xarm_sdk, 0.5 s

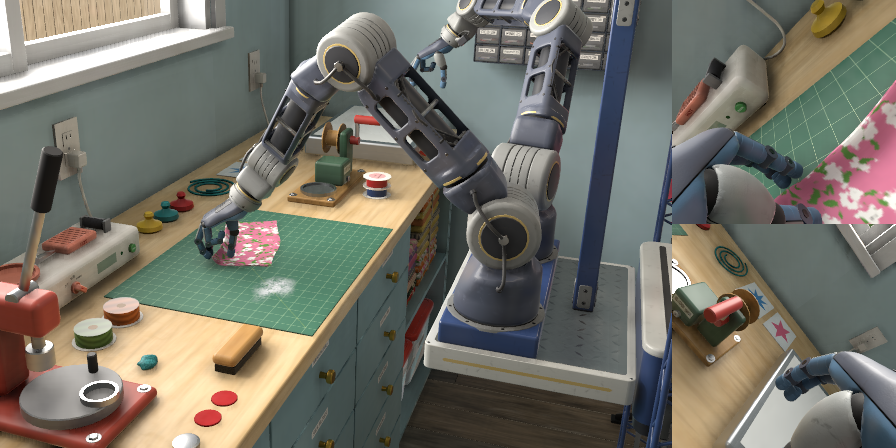R 503 -621 1127, 0 -1 -100, 100 1 0, 60, tips 13 3 104, 20 76 105, 6 75 106, -8 34 55. L 747 72 906, 0 0 -100, -93 -36 -1, 27, tips 13 -21 106, 21 -60 109, 6 -61 107, -8 -34 54. Camera 73 1347 1533, 30 -88 -37, -94 -33 1
right.set_servo_cartesian([503.3, -620.8, 1127.2, -179.8, 0.4, 90.5])
right.set_gripper_position(635)
right.move_thumb(12.5, 2.6, 104.5)
right.move_index(19.8, 75.6, 105.3)
right.move_middle(5.6, 75.3, 105.5)
right.move_ring(-8.4, 34.0, 55.5)
left.set_servo_cartesian([747.2, 72.3, 906.0, -179.7, 0.1, -69.0])
left.set_gripper_position(289)
left.move_thumb(13.0, -20.6, 106.4)
left.move_index(21.0, -59.8, 108.7)
left.move_middle(6.2, -61.4, 106.7)
left.move_ring(-8.1, -33.9, 53.7)

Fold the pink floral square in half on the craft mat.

right.set_gripper_position(634)
right.move_thumb(12.6, 1.8, 104.2)
right.move_index(19.7, 75.7, 105.5)
right.move_middle(5.7, 75.5, 105.5)
right.move_ring(-8.4, 33.7, 55.7)
left.set_servo_cartesian([740.3, 81.3, 957.4, -179.8, 0.2, -74.0])
left.set_gripper_position(580)
left.move_thumb(13.0, -5.6, 104.4)
left.move_index(19.7, -73.4, 105.4)
left.move_middle(5.1, -73.4, 105.5)
left.move_ring(-8.1, -34.0, 55.4)
